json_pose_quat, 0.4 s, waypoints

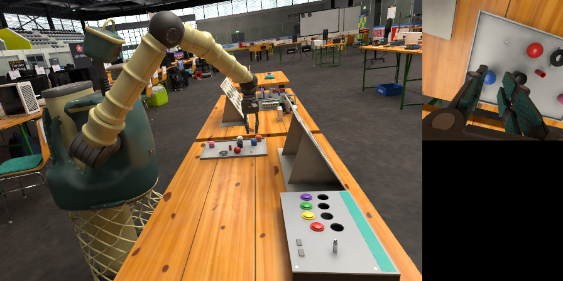R 663 175 98, 0 -1 -100, -100 -2 0, 29. Base. Camera 728 -1064 515, -21 92 -34, 98 17 -13
{"arm": {"position": [0.663, 0.175, 0.098], "rotation": [0.006, 0.714, -0.700, 0.004], "gripper": 0.029}, "base": [0.000, 0.000, 0.000]}

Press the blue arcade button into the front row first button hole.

{"arm": {"position": [0.666, 0.190, 0.089], "rotation": [0.000, 0.716, -0.698, 0.003]}}
